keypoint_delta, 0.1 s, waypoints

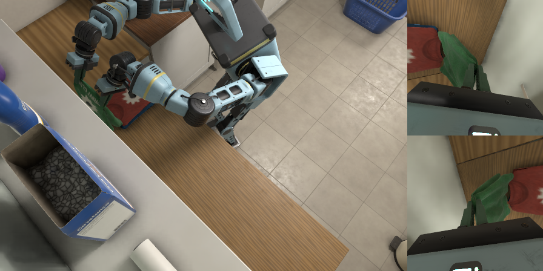R -492 957 647, -42 81 -42, 53 59 61, 7. L -376 958 544, -53 79 -31, -53 -60 -60, 7. Base. Camera 2134, 2 92 39, 100 -2 0

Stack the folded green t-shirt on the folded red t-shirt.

R495510496499498498494494492 L496510496499498499494493493 B500500500
